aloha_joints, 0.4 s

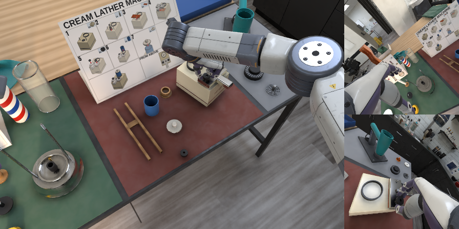R joints 95 26 -110 59 75 -104 133, 652 -325 139, -1 -3 -100, -23 -97 3, 24, tips 14 28 124, 24 65 126, 6 68 125, -10 43 56, -22 41 51. L joints 96 47 -57 101 71 -102 46, 564 233 408, 0 0 -100, -100 0 0, 96, tips 15 12 123, 21 -106 124, 4 -106 125, -13 -107 122, -28 -104 102. Torso joints 682. Camera 227 82 794, 45 -29 -84, -54 -84 0
[1.676, 0.819, -1.000, 1.765, 1.241, -1.785, 0.807, 1.00, 0.015, 0.012, 0.123, 0.021, -0.106, 0.124, 0.004, -0.106, 0.125, -0.013, -0.107, 0.122, -0.028, -0.104, 0.102, 1.652, 0.456, -1.914, 1.027, 1.316, -1.823, 2.326, 0.25, 0.014, 0.028, 0.124, 0.024, 0.065, 0.126, 0.006, 0.068, 0.125, -0.010, 0.043, 0.056, -0.022, 0.041, 0.051, 0.682]

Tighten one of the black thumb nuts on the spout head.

[1.684, 0.815, -0.999, 1.757, 1.244, -1.790, 0.804, 1.00, 0.015, 0.012, 0.123, 0.021, -0.106, 0.124, 0.004, -0.106, 0.125, -0.013, -0.107, 0.122, -0.028, -0.104, 0.102, 1.709, 0.533, -1.955, 1.208, 1.255, -1.726, 2.199, 0.26, 0.015, 0.027, 0.124, 0.024, 0.067, 0.126, 0.006, 0.067, 0.125, -0.010, 0.040, 0.063, -0.022, 0.039, 0.056, 0.678]
